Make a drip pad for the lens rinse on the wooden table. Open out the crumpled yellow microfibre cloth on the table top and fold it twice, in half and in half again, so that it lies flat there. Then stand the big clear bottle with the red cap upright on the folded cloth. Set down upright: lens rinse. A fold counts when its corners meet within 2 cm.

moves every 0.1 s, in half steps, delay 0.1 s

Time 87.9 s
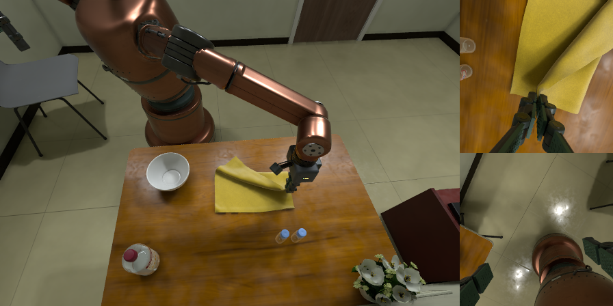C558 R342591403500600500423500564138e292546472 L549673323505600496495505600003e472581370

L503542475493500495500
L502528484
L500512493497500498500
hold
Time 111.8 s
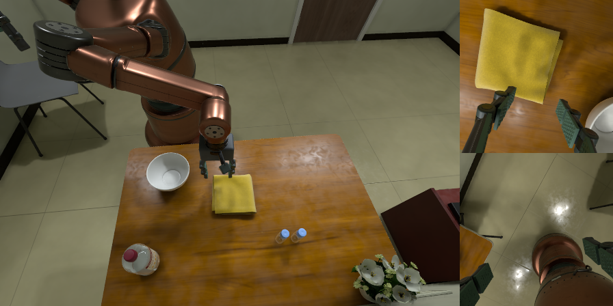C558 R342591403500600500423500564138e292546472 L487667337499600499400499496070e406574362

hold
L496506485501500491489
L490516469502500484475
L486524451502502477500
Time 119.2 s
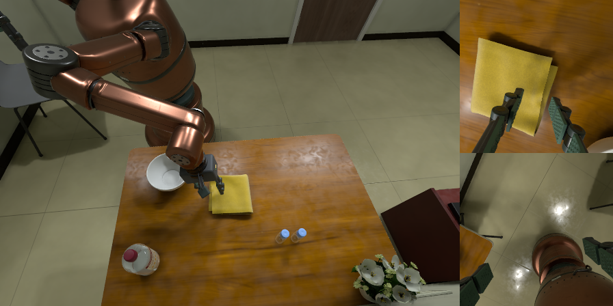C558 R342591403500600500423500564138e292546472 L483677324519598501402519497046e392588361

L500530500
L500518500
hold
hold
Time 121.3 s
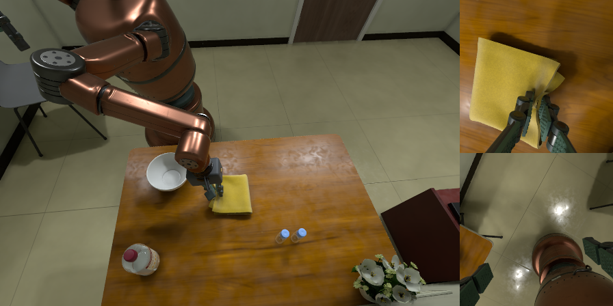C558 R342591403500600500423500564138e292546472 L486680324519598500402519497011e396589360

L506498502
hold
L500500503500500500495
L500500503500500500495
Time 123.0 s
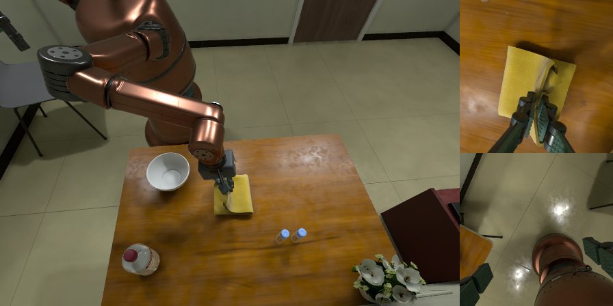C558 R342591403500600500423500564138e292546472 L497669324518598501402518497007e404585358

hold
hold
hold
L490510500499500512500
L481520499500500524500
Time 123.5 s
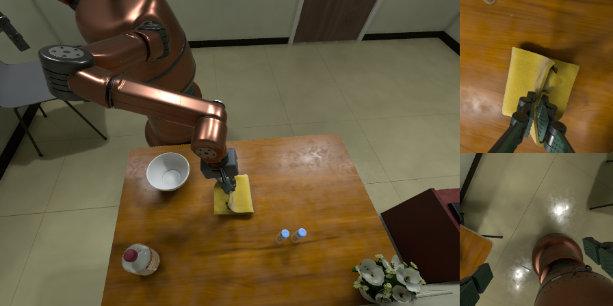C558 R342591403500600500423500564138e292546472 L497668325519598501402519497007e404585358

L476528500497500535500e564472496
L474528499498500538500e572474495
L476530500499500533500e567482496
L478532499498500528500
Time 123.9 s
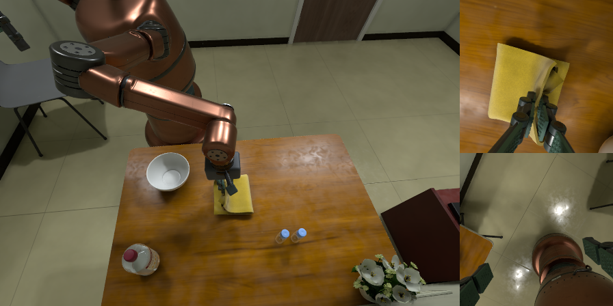C558 R342591403500600500423500564138e292546472 L493673324500600500400500496007e415581358

L480534501498500523500
L483532500497500518503
L490522500499500512500
L494510501499500504508
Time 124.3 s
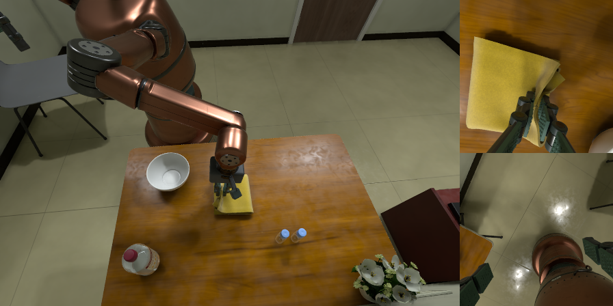C558 R342591403500600500423500564138e292546472 L490678324488599499401488496011e420581357

L492502501
L489500502500500500514
L487500501
L486500500
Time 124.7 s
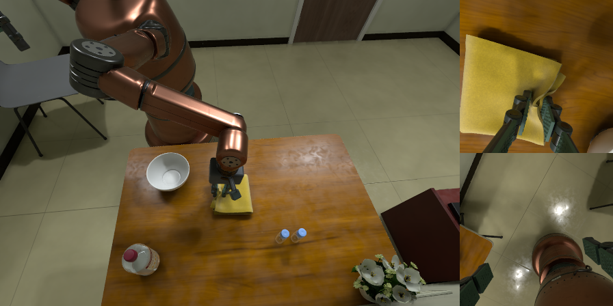C558 R342591403500600500423500564138e292546472 L489680324486599499401486497023e421581357

L490500500
hold
L497500500
hold
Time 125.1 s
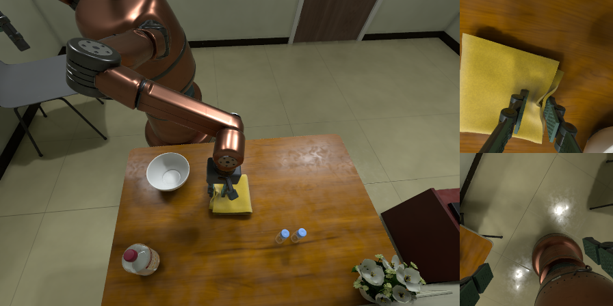C558 R342591403500600500423500564138e292546472 L487679324486599499401486496029e419581357

hold
L499496502
L500492500499500502495
hold
L504496501500500500490
L509498501500500500490
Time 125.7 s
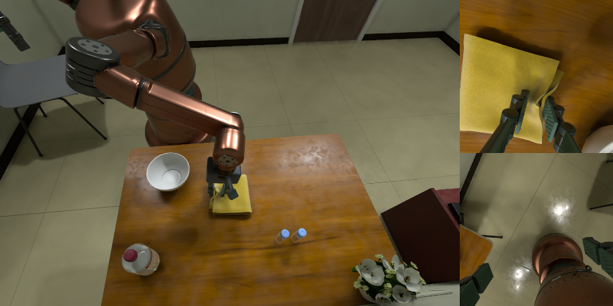C558 R342591403500600500423500564138e292546472 L487678324485599499401485496023e419580357

L512500501500500500490
L513500502500500500493
L513502502
hold
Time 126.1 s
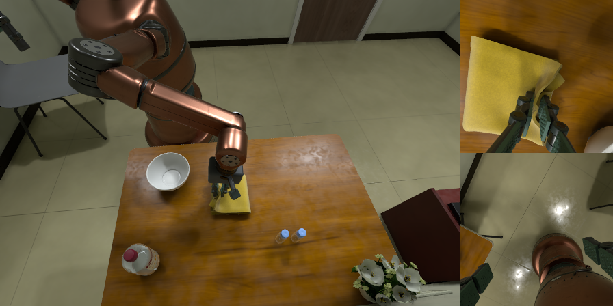C558 R342591403500600500423500564138e292546472 L488679324486599499401485497010e421581357

hold
hold
L502498501
hold
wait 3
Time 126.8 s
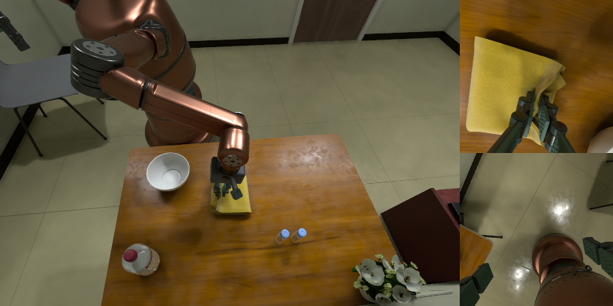C558 R342591403500600500423500564138e292546472 L490679324486599499401486496009e422581357

L500500500
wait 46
L507484500499500494500
L516468502501500488500
L528454502501500481500
L535452503502500477500
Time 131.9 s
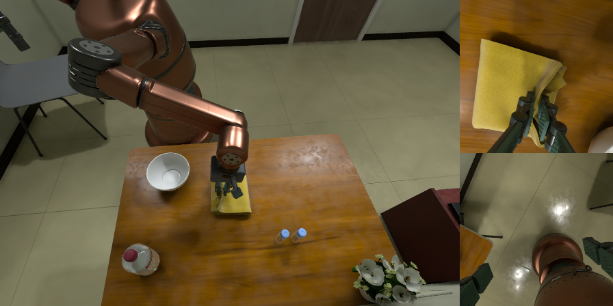C558 R342591403500600500423500564138e292546472 L492675324491600499400491496008e419581357

L540456502502500477500
L538462502501500478500
L526474501
hold
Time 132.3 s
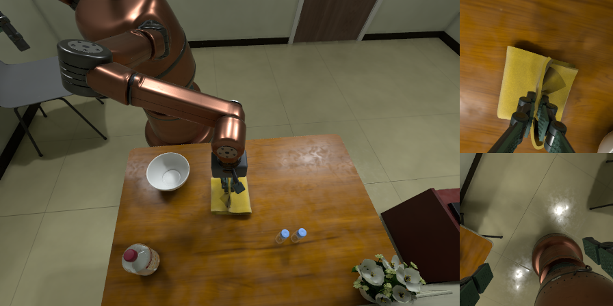C558 R342591403500600500423500564138e292546472 L498669324503600500400503496007e415581358

hold
hold
hold
L518486503500500503500
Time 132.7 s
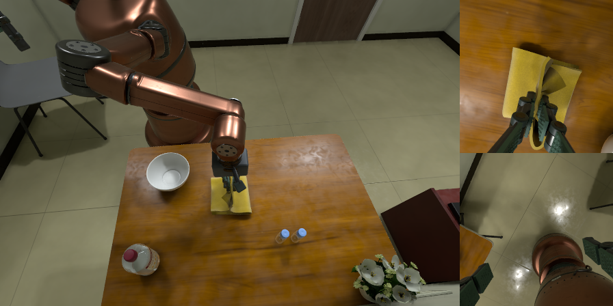C558 R342591403500600500423500564138e292546472 L499668324504600500400504496007e415581358

L537472504501500506500
L558460504500500507500
L568458504499500509500e579486502
L574466503e584490503
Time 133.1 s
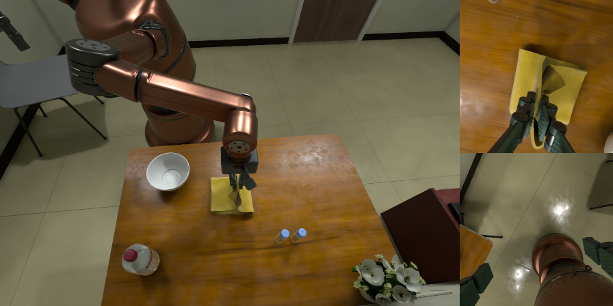C558 R342591403500600500423500564138e292546472 L505663325501600500400501496007e421580357

L571478504e575494504
Le540502502
L512496501500500497500
L470500501499500494500
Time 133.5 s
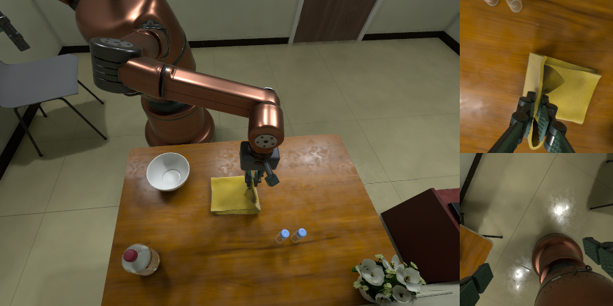C558 R342591403500600500423500564138e292546472 L515660325499600500400499496007e433579358

L441506497499500492500
L426512497500500490500
L426520497501500491500
L432532499503500490500
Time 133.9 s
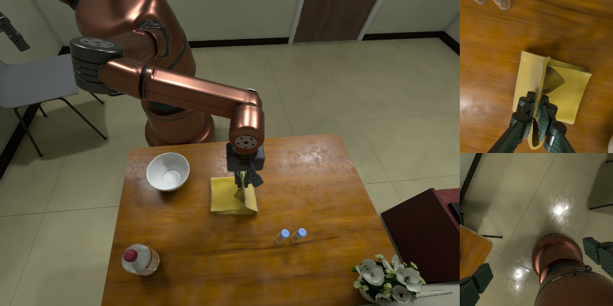C558 R342591403500600500423500564138e292546472 L505661325505600499400505496007e419580358

L440540499501500491500e428510505
L447546499501500491500
L456548500501500491500
L467548499500500493500
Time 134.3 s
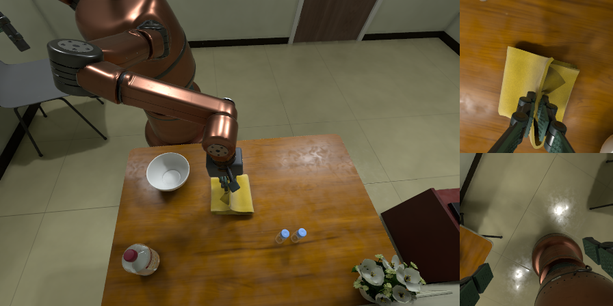C558 R342591403500600500423500564138e292546472 L496668324510600500401510496007e410581358

L476548500500500493500
L483546500
L490540500
L494526501
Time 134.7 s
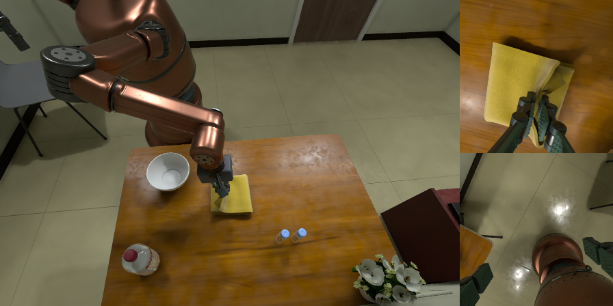C558 R342591403500600500423500564138e292546472 L491677324513599500401513496007e404587358

L497512500
hold
hold
hold
L500500500500500500505
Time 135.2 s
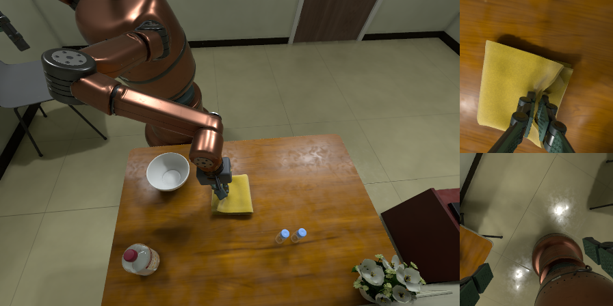C558 R342591403500600500423500564138e292546472 L491679324513599500401513496007e403587358

hold
L497498500500500500512
L490498500
L484498501500500500520
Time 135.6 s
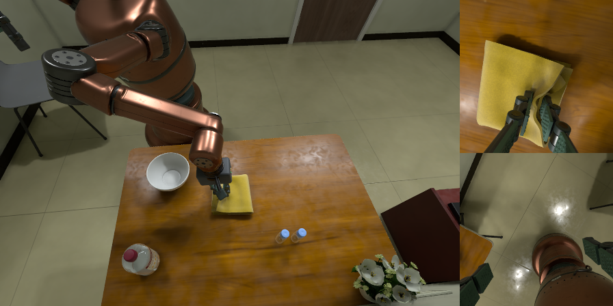C558 R342591403500600500423500564138e292546472 L491679324513599500401513496022e403587358

L480498501
L483486500500500500516
L487466498
L491448496500500500506
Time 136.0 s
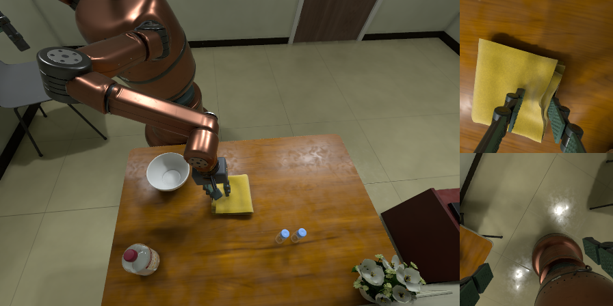C558 R342591403500600500423500564138e292546472 L488678324513599500401513496042e401587359

L491440496
L494450498
L496470499
L500488500
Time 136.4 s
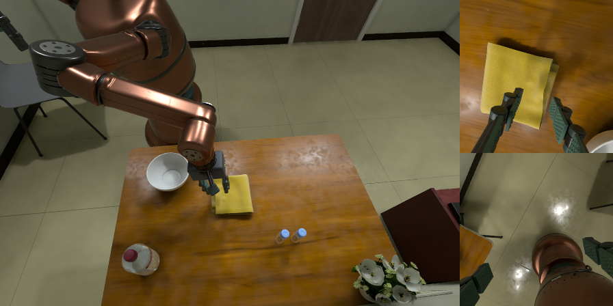C558 R342591403500600500423500564138e292546472 L486669323513599500401513496048e399584360

hold
hold
hold
L501500496502516501500e512488501
L501500488502532501500
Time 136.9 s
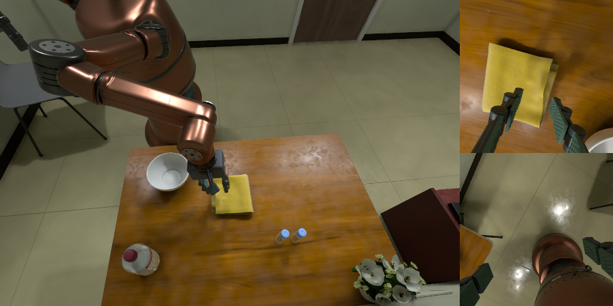C558 R342591403500600500423500564138e292546472 L486668323513599500401513496048e399583361

L500502483502544504500
L500500483502546504500
L502502484502548504500
L502502484503548502500
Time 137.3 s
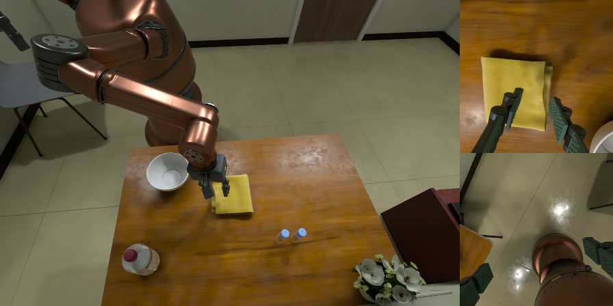C558 R342591403500600500423500564138e292546472 L487669320511599499403511521048e403580361

L501502481503548502500
L501502481502546504500
L503502482502546504500
L502502484502546504500
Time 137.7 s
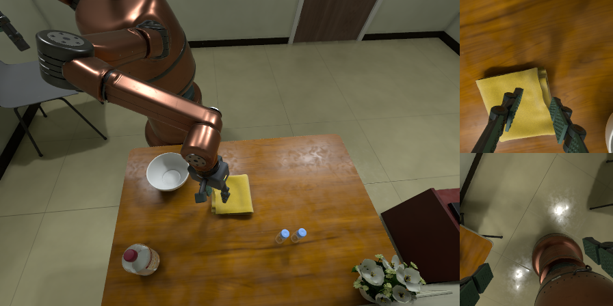C558 R342591403500600500423500564138e292546472 L487669317509600498411509545048e405578361

L502502484503548502500e527480504
L502502484502548504497e532484500
L502500484502548504500e530488499
L502500484502546504500e529488501
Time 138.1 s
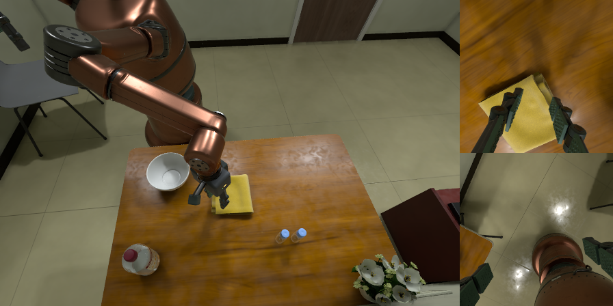C558 R342591403500600500423500564138e292546472 L487670314506600498430506571047e412575361

L500502483503546502500
L501502481503546502500
L502502484502548504500
L502502484502548504500
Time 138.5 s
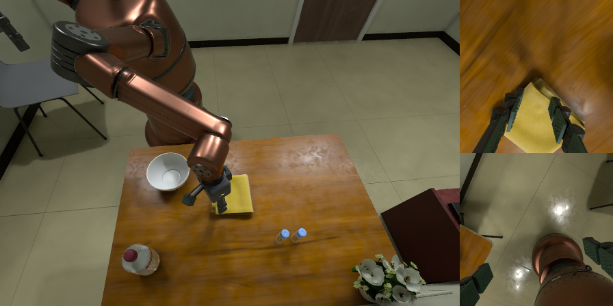C558 R341591403500600500423500564138e292546472 L487670311504600499449503586045e415574361

L502502484502546504500
L501500481502546504500
L502500484502546504500
L502500484502544504500
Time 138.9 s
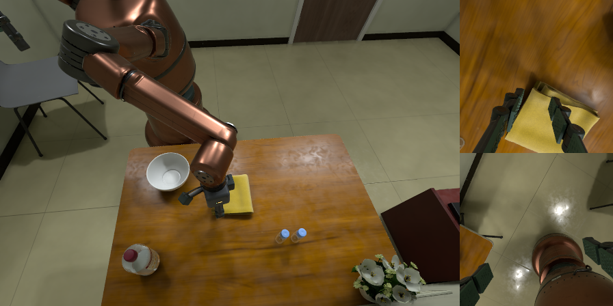C558 R342591403500600500423500564138e292546472 L488671308501600500479500598045e422574360

L500502490502532501500
hold
hold
hold
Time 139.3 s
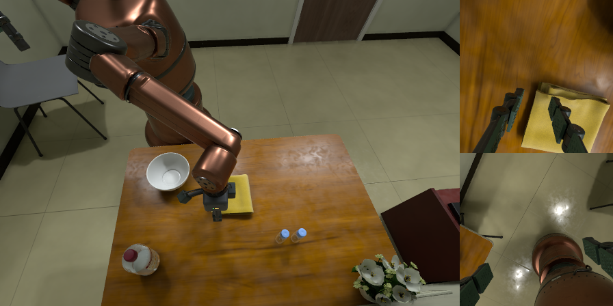C558 R342591403500600500423500564138e292546472 L488671306500600501496499600045e424574360

hold
L505504511484500501500
L507512522473500500500
L509522529470500498500
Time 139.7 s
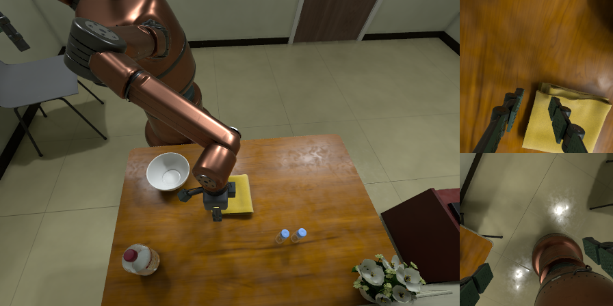C558 R342591403500600500423500564138e292546472 L488672307500600496497504600045e423573361

L507528525477500498500
L502536514e519480511
L501538506
L500528503
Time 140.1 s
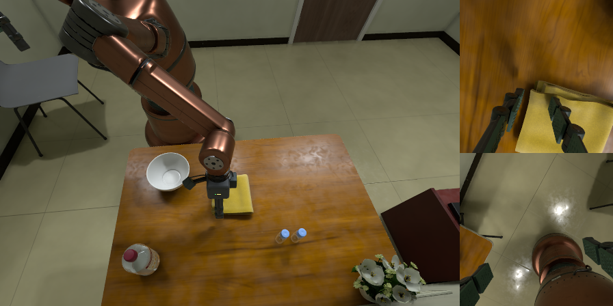C558 R342591403500600500423500564138e292546472 L489677310500599484497516599045e426565365

hold
hold
hold
hold
L500502503498500499493
